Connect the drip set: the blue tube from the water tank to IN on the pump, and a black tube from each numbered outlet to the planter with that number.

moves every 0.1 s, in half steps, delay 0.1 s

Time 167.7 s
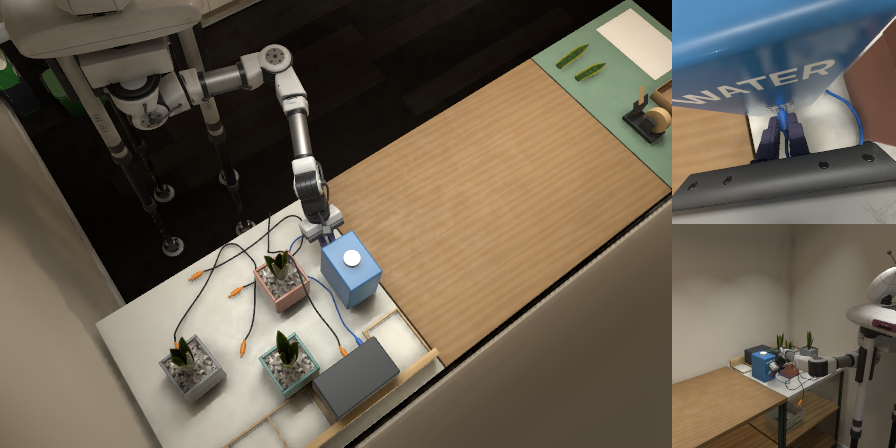C565 R513858392528587458417500444013e474795502

R524498458500498500500
R522498462500498500500
R519500464
R518500471499498498500
R515500474
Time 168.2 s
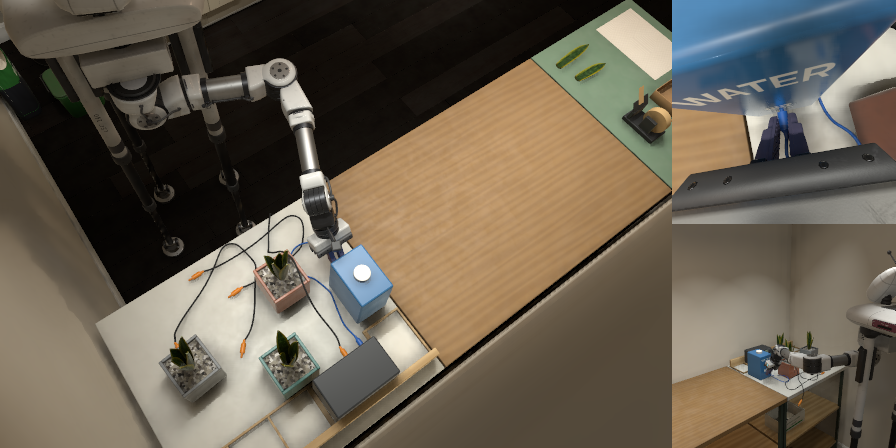C565 R519858383528587459418500443013e477796492

R514500477499498498500
R514500480
R514500483497500497500
R512500484
R512500484495500497500
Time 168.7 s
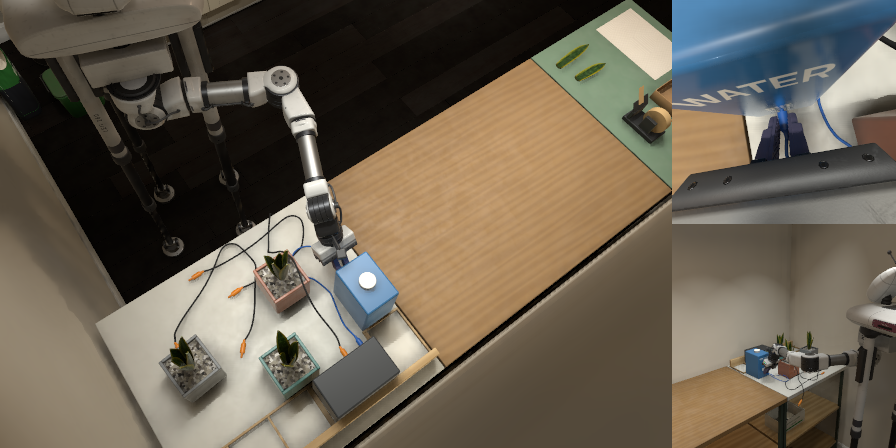C565 R521858379529587460418500442013e477796487

hold
R506498492
R503498497
hold
R503498497
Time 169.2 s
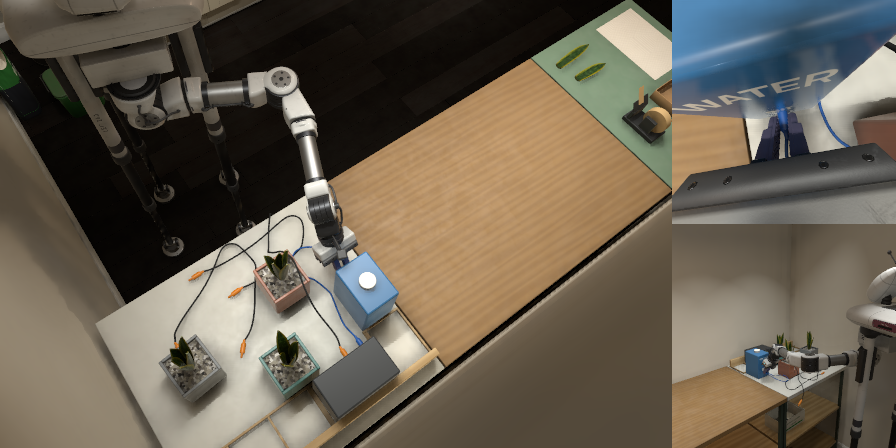C565 R522858378529586459418500442013e477797488

hold
hold
R500498503499498498500
R496498511
R492496518
R488496526
